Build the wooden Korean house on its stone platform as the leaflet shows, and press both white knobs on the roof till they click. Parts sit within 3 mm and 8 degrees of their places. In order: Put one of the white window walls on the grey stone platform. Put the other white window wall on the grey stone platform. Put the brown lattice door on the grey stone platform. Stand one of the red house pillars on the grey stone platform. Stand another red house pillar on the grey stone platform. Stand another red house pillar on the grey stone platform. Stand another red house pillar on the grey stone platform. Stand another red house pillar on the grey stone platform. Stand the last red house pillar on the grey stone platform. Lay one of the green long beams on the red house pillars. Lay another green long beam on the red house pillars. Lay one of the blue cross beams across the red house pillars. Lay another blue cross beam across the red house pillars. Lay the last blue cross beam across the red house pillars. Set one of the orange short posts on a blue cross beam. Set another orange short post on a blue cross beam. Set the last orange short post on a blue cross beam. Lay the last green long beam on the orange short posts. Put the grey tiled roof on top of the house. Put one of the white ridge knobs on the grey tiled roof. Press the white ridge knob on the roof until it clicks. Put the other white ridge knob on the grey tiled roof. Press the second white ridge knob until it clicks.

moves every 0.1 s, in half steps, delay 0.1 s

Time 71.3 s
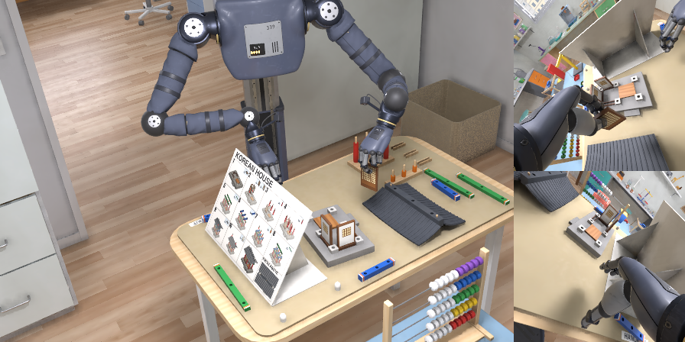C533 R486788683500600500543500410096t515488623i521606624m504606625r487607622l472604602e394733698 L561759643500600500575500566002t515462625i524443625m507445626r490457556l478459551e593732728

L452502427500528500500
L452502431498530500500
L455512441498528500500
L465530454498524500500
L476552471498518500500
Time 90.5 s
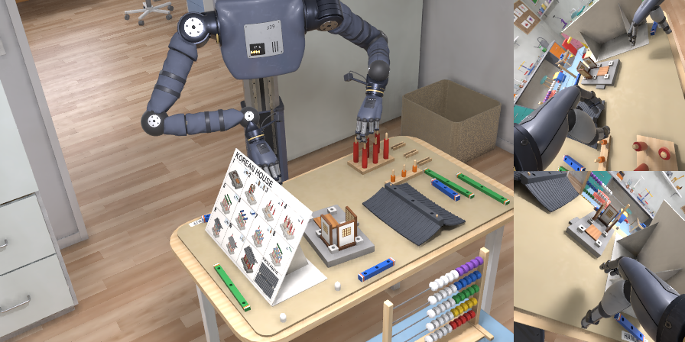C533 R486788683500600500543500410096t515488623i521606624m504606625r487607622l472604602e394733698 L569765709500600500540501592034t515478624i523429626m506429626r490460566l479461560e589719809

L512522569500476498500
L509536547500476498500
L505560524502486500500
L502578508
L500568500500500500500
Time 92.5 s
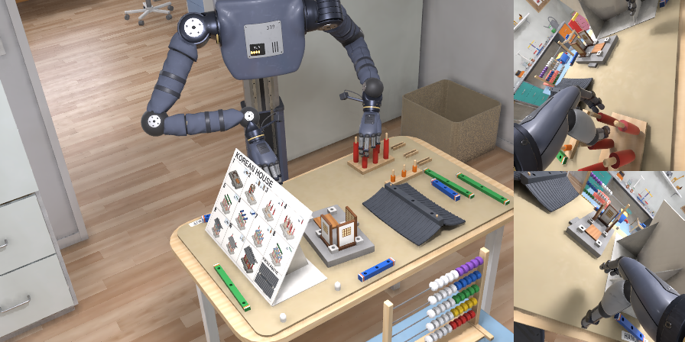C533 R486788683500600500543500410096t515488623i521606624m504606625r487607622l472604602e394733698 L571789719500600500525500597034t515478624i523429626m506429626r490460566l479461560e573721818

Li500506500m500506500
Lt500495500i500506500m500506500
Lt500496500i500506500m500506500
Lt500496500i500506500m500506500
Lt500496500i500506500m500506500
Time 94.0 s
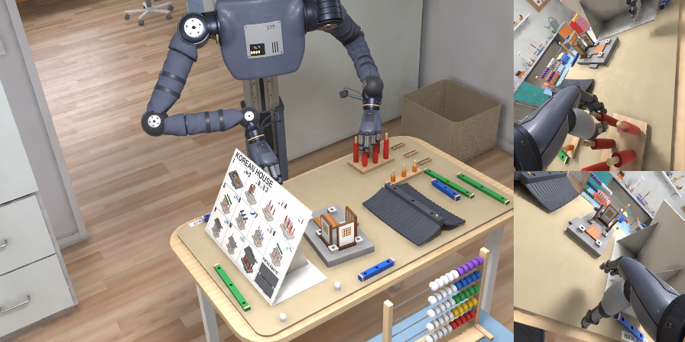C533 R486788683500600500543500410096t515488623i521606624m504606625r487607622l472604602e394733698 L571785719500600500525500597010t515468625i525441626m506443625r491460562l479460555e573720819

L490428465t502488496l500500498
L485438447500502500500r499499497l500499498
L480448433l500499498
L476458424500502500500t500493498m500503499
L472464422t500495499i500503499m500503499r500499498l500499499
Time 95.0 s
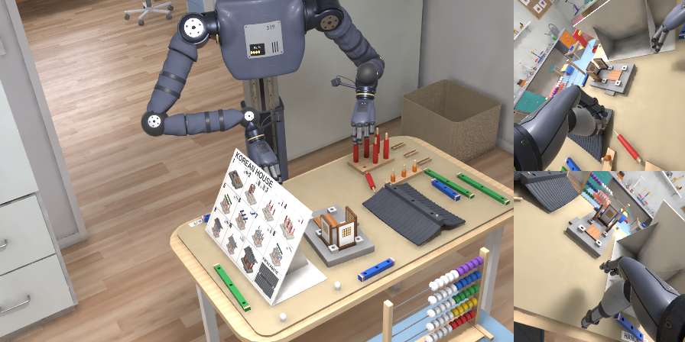C533 R486788683500600500543500410096t515488623i521606624m504606625r487607622l472604602e394733698 L560760688501600500528500596000t515461624i524448626m506449626r490460566l479461559e587739782

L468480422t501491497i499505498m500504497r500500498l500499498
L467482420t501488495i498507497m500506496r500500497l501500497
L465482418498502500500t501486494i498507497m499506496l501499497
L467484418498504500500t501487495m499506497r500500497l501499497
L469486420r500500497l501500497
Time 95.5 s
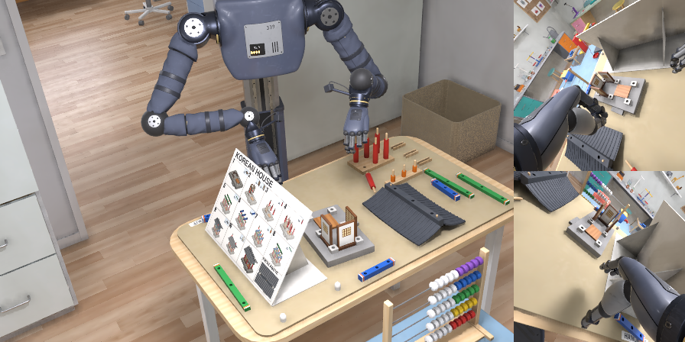C533 R486788683500600500543500410096t515488623i521606624m504606625r487607622l472604602e394733698 L551755666500600500530500595000t515457624i523450625m506451624r490460564l479461557e584744754

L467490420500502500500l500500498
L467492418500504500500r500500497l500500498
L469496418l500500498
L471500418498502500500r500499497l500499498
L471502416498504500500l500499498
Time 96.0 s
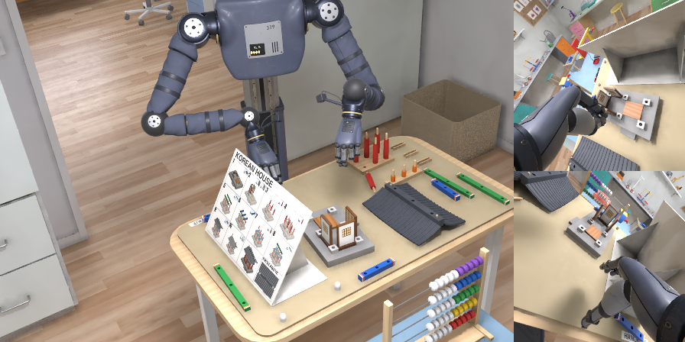C533 R486788683500600500543500410096t515488623i521606624m504606625r487607622l472604602e394733698 L543753644500600501533499594000t515457624i523450625m506451624r490460560l479460554e577743730

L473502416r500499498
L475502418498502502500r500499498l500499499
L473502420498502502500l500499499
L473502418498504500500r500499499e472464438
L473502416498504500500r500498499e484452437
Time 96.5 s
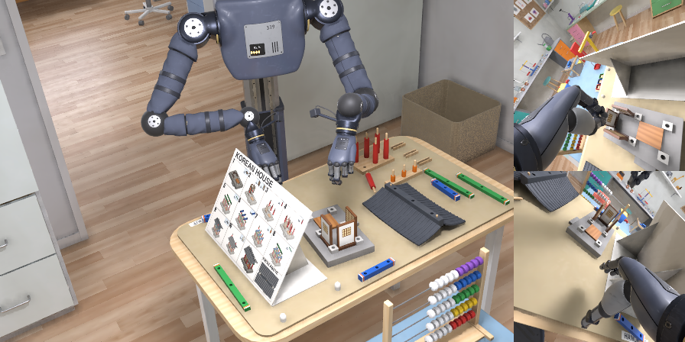C533 R486788683500600500543500410096t515488623i521606624m504606625r487607622l472604602e394733698 L535753621500600501536499593000t515457624i523450625m506451624r490459557l478459551e568736712

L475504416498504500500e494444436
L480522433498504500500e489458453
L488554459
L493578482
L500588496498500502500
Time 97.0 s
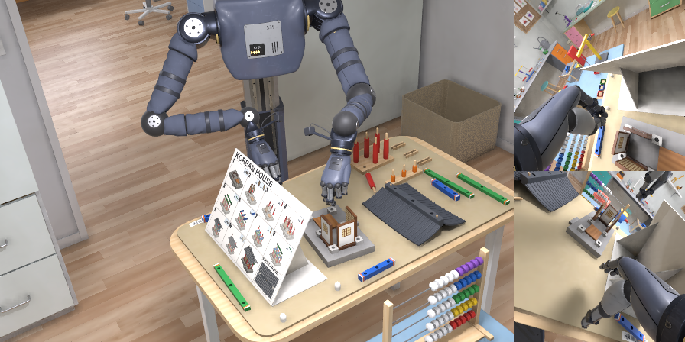C533 R486788683500600500543500410096t515488623i521606624m504606625r487607622l472604602e394733698 L529758602501600501540499592000t515457624i523450625m506451624r490457556l478458551e564725698

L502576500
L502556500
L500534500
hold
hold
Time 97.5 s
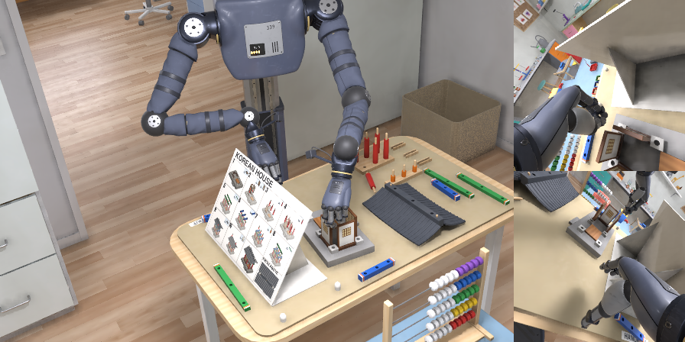C533 R486788683500600500543500410096t515488623i521606624m504606625r487607622l472604602e394733698 L529776601500600500540500592000t515457624i523450625m506451624r490457556l478458551e560729700

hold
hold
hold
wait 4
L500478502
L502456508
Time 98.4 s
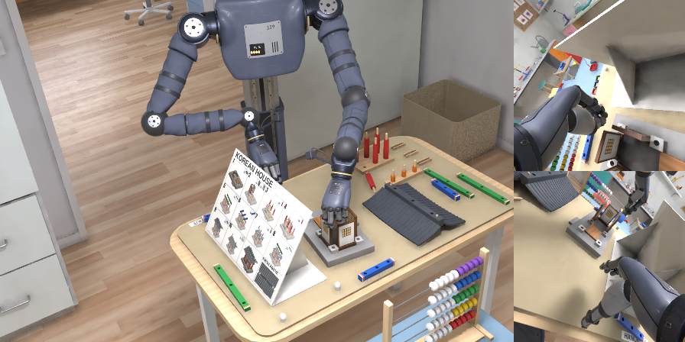C533 R486788683500600500543500410096t515488623i521606624m504606625r487607622l472604602e394733698 L529776602500600500540500592000t515457624i523450625m506451624r490457556l478458551e560729700

L512450529500498500500
L523458553500496500500
L532470570t501496498i500500499m500499499r500501502l500501501
L538480578502498500500t500510500i501486502m501487501r500501504l500501503
L539490582502498500500t500519501i501483501m500484501r500503507l501503506
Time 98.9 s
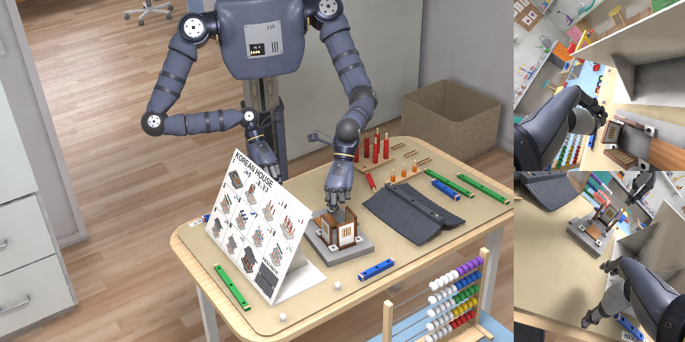C533 R486788683500600500543500410096t515488623i521606624m504606625r487607622l472604602e394733698 L533765611500600499538501593000t515457624i523450625m506451624r490457556l478458551e569733707

L541494585502498500500t500520501m500481501r500502508l501502507
L541496587502498500500t500513501i500489499
L541494585502498500500r500500502
L539498584502498500500r500500501l500500501
L537500584
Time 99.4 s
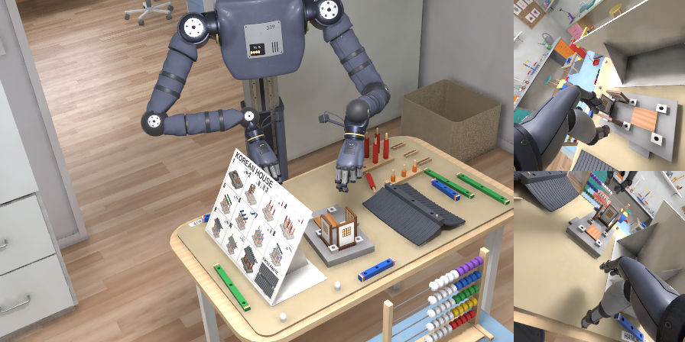C533 R486788683500600500543500410096t515488623i521606624m504606625r487607622l472604602e394733698 L544763634500600499536501593032t515477624i524430625m506430625r490460565l479461559e582738727

L537500584502498500500
L539500582
L537502584502498500500
L535502584
L537502586500498500500
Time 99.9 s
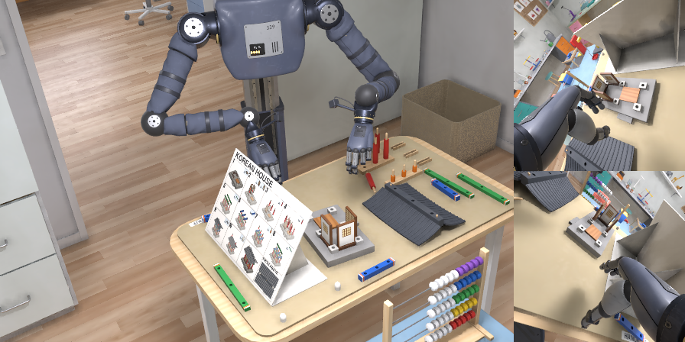C533 R486788683500600500543500410096t515488623i521606624m504606625r487607622l472604602e394733698 L554763657500600500534500594033t515477625i524429625m506429625r490460566l479461559e594737749

L539502586500496500500
L537502586502496500500
L535502584
L533502582502498500500e518446597
L533502584500498500500e506448599
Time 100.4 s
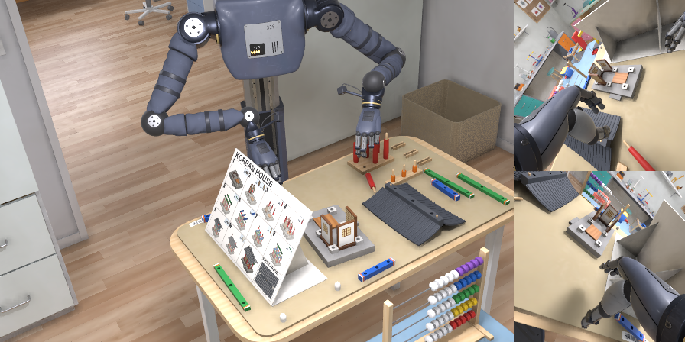C533 R486788683500600500543500410096t515488623i521606624m504606625r487607622l472604602e394733698 L564763680500600500531500595033t515477625i524429625m506429625r490460566l479461559e604726775

L531504588500498500500e494446604
L531504590502498500500e478446605
L531504590502496500500e464446604
L533508590e444460603
L533510590502496498500e416482599
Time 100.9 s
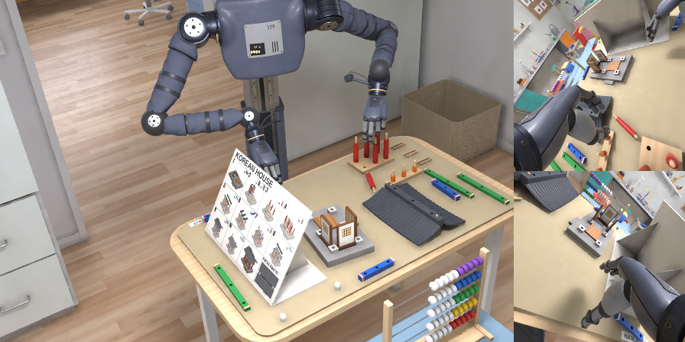C533 R486788683500600500543500410096t515488623i521606624m504606625r487607622l472604602e394733698 L573763703499600499529501596033t515477625i524429625m506429625r490460566l479461559e600711803

L533510586e395498590
L528522576502496500500e392510568
L522540561502496500500e401524542
L514566533e411556511
L506580506500498500500e421576483
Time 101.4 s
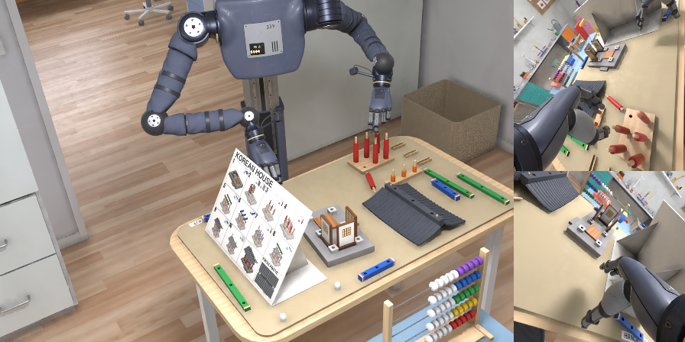C533 R486788683500600500543500410096t515488623i521606624m504606625r487607622l472604602e394732698 L581769725500600500526500597033t515477625i524429625m506429625r490460566l479461559e574711824

L500568496e449558479
L500546498e479528487
L500534500
L500532502
L502526500
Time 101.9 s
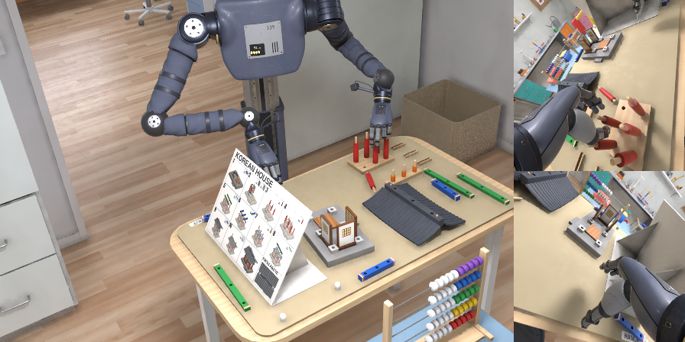C533 R486788683500600500543500410096t515488623i521606624m504606625r487607622l472604602e394733698 L582785726500600500525500597033t515477625i524429625m506429625r490460566l479461559e563723821

L500516498
L498508500
hold
hold
hold
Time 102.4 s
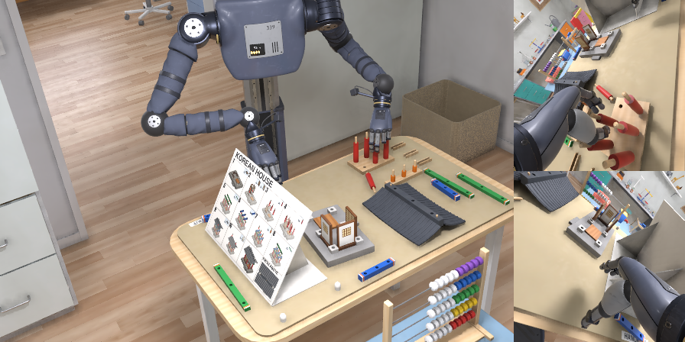C533 R486788683500600500543500410096t515488623i521606624m504606625r487607622l472604602e394733698 L581789726500600500525500597033t515477625i524429625m506429625r490460566l479461559e562724820

Lt500495500i500504500m500504500
Lt500487500i500512500m500512500
Li500512500
Lt500496499i499502499m500501499
Lt500492498i499503499m500503499r500500498l500499498
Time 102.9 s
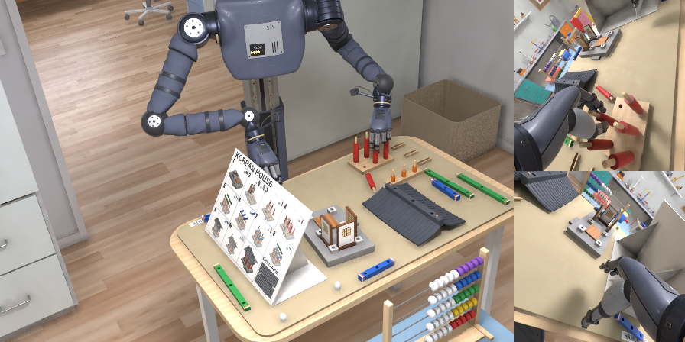C533 R486788683500600500543500410096t515488623i521606624m504606625r487607622l472604602e394733698 L582789726500600500525500597013t515467625i524439626m506439626r490460566l479461559e562724820

Lr500500497l501500497
Lm500504499
Li499504499r500500497l500500498
Lm500504498r500500497l500500498
Lt501494498m500504499l500500498
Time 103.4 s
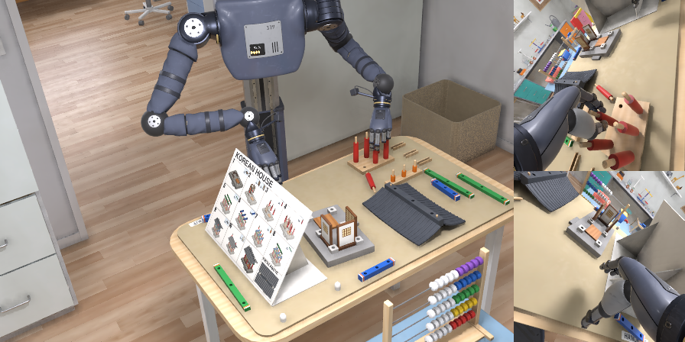C533 R486788683500600500543500410096t515488623i521606624m504606625r487607622l472604602e394733698 L582789726500600500525500597012t515466624i524438625m506438625r490460562l479461556e562724820

Lr500500497l500499498
hold
hold
Lr499499499l500499499
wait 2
L502494500r500499499l500499499
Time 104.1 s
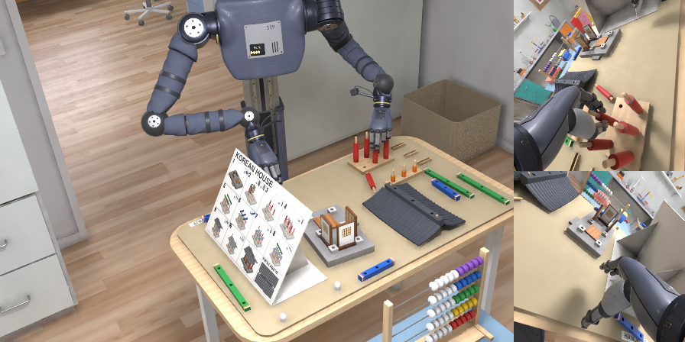C533 R486788683500600500543500410096t515488623i521606624m504606625r487607622l472604602e394733698 L582789726500600500525500597012t515466624i523439625m506439625r490459558l478459553e562724820

L502488500
L500484500
L500482500
L500478500
L500478500
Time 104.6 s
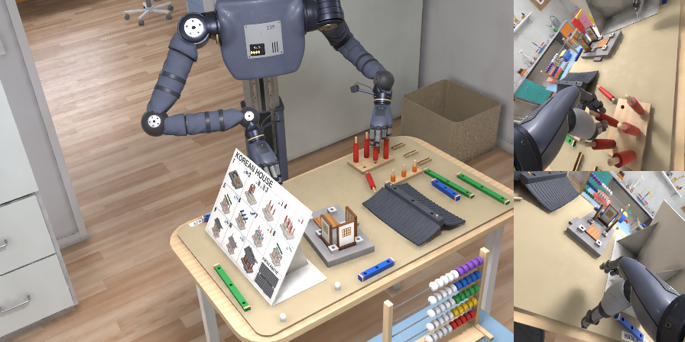C533 R486788683500600500543500410096t515488623i521606624m504606625r487607622l472604602e394733698 L582785726500600500525500597012t515466624i523439625m506439625r490458557l478458552e563723821

L500484500
L500490500
hold
hold
hold
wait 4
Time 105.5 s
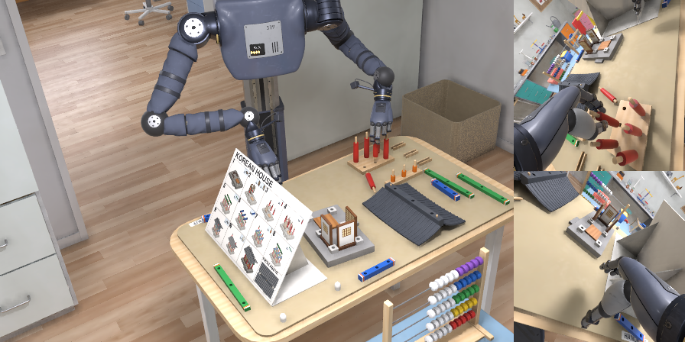C533 R486788683500600500543500410096t515488623i521606624m504606625r487607622l472604602e394733698 L582782726500600500525500597012t515466624i523439625m506439625r490458557l478458552e564722821

hold
L495482490
L489466479500502500500
L484454467
L480448459e520522473
L477448453500502500500e526528463
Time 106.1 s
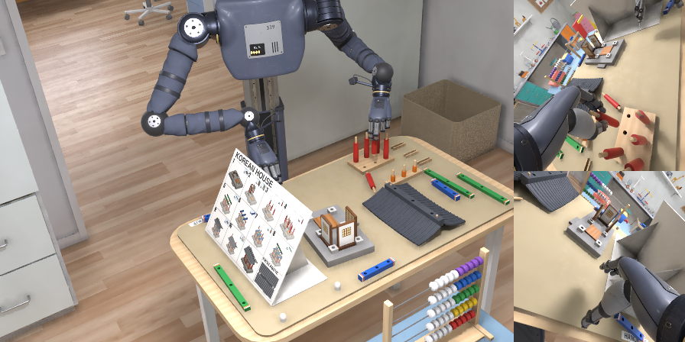C533 R486788683500600500543500410096t515488623i521606624m504606625r487607622l472604602e394733698 L579773719500600500526500597012t515466624i523439625m506439625r490458557l478458552e567724818

L475452448e533532456
L473458442500502500500t499494498i500503499r500499500e537536444
L472466436500502500500
L470472434
L470478434500502500500
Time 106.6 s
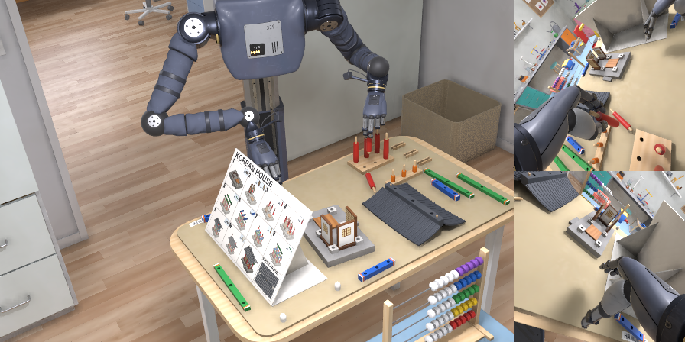C533 R486788683500600500543500410096t515488623i521606624m504606625r487607622l472604602e394733698 L571762703500600500527500596012t515466624i524439625m506439625r490458557l478458552e577734802

L468480434
L468480434500502500500
L466482434
L466484434500502502500e505528410
L466484434498502502500e499526412
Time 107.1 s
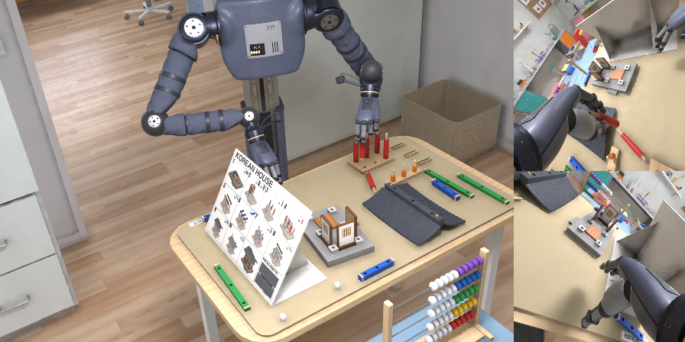C533 R486788683500600500543500410096t515488623i521606624m504606625r487607622l472604602e394733698 L563758687500600501529499596012t515466624i524439625m506439625r490458557l478458552e583741783

L468484434498502500500e497520414
L466488436500502500500t501494499m500504498e493516415
L466490436500502500500e487512419
L466488436
L468488434498502500500
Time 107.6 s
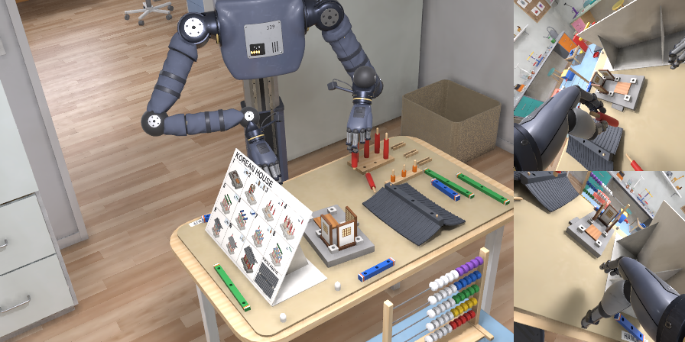C533 R486788683500600500543500410096t515488623i521606624m504606625r487607622l472604602e394733698 L554755669500600500531499595012t515466624i524439625m506439625r490458557l478458552e581746760

L468490432498504502500
L468494432
L468494432500502500500
L470494432
L472496430498502500500
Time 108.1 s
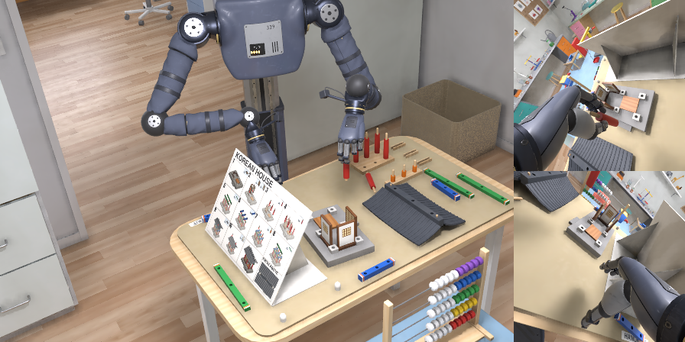C533 R486788683500600500543500410096t515488623i521606624m504606625r487607622l472604602e394733698 L546753651500600501533499594012t515466624i524439625m506439625r490458557l478458552e576746739

L474498428
L474500426498502500500
L474502426500504500500
L476504428
L476502428498502500500
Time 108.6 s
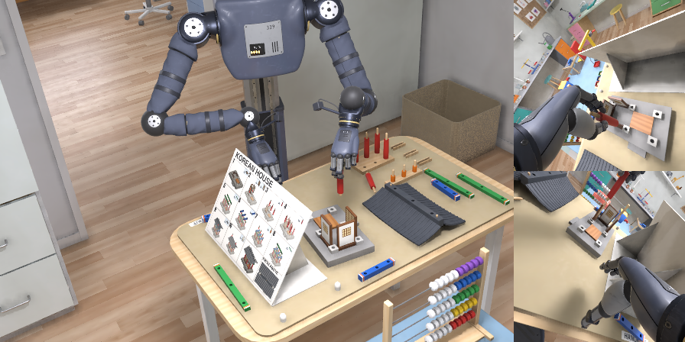C533 R486788683500600500543500410096t515488623i521606624m504606625r487607622l472604602e394733698 L539753631500600501535499594012t515466624i524439625m506439625r490458557l478458552e570742721

L476500428498504500500e487470445
L476498428e495462444
L478500429498502500500e501454444
L478504431498504502500e505450446
L484516439e503456456
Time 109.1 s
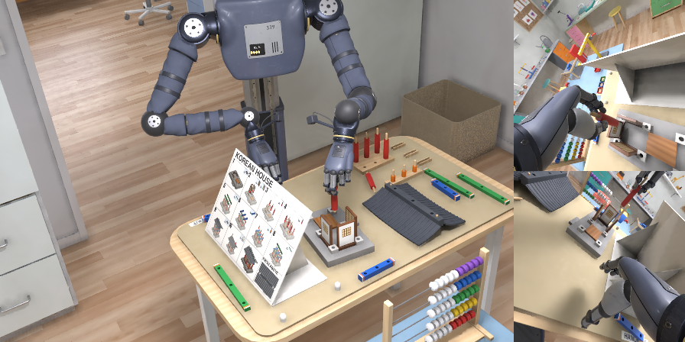C533 R486788683500600500543500410096t515488623i521606624m504606625r487607622l472604602e394733698 L532753610500600501538499592012t515466624i524439625m506439625r490458557l478458552e567729702

L489532451498502500500
L494552470498502500500
L497566488
L500576498
L502574500
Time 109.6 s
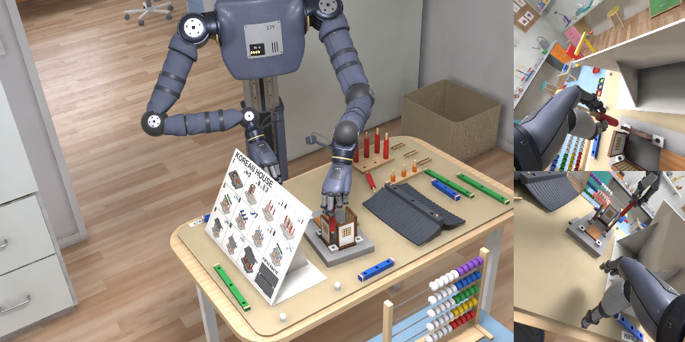C533 R486788683500600500543500410096t515488623i521606624m504606625r487607622l472604602e394733698 L530766602500600500540500592012t515466624i524439625m506439625r490458557l478458552e564727699

L500560502
L498538504t501493498m500503499
L500518502
hold
hold
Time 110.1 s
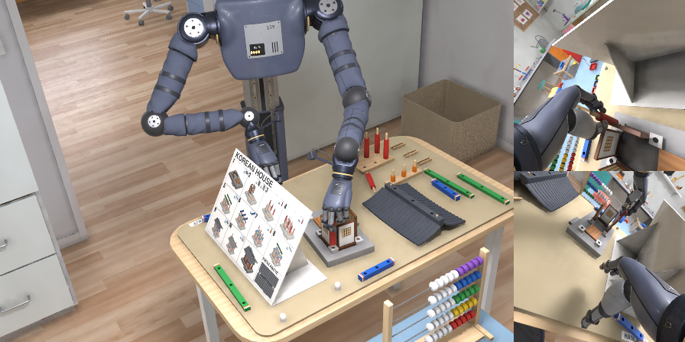C533 R486788683500600500543500410096t515488623i521606624m504606625r487607622l472604602e394733698 L530777602500600500540500592012t515466624i524439625m506439625r490458557l478458552e561729701

hold
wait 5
L500500504
L500502506
L500504508498500502500
L499504510496500502500
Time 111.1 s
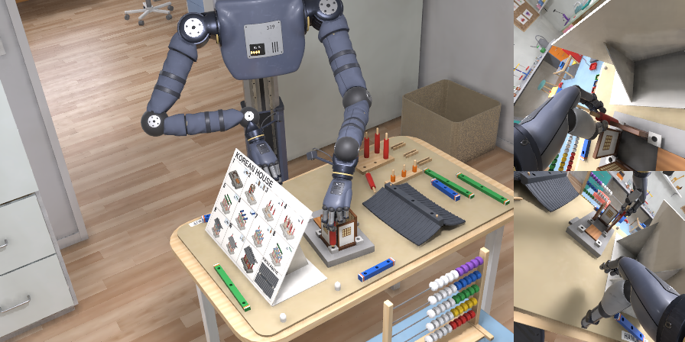C533 R486788683500600500543500410096t515488623i521606624m504606625r487607622l472604602e394733698 L530777603500600500540500592012t515466624i524439625m506439625r490458557l478458552e562730701

L502504508
L500502506
L500500502
hold
L502502500
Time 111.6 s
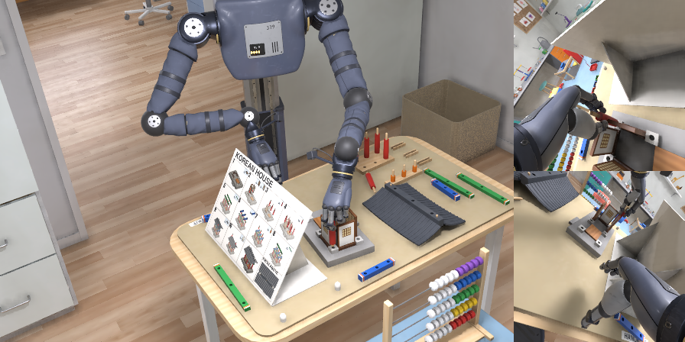C533 R486788683500600500543500410096t515488623i521606624m504606625r487607622l472604602e394733698 L530778605499600498540502592012t515466624i524439625m506439625r490458557l478458552e563732704

L502504500
L500506500
L498508500
L500508500
L500506500
